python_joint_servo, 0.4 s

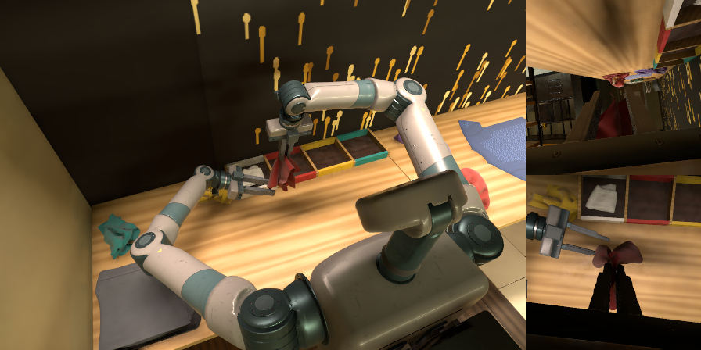R joints 103 19 -82 104 93 -99 92, 582 -24 352, 19 -2 -98, -13 -99 0, 9. L joints 64 32 -77 76 140 -62 93, 625 3 155, -25 -91 -34, 96 -26 0, 40. Torso joints 736. Base. Camera -118 326 1097, 63 -25 -73, -37 -93 -1
right.servo_j([1.795, 0.331, -1.430, 1.808, 1.628, -1.732, 1.606])
right.gripper.move(0.009)
left.servo_j([1.124, 0.557, -1.338, 1.321, 2.440, -1.088, 1.628])
left.gripper.move(0.040)
torso.move(0.736)
base.move(0.000, 0.000, 0.000)

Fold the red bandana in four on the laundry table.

right.gripper.move(0.005)
left.servo_j([1.124, 0.557, -1.337, 1.320, 2.441, -1.090, 1.627])
left.gripper.move(0.022)
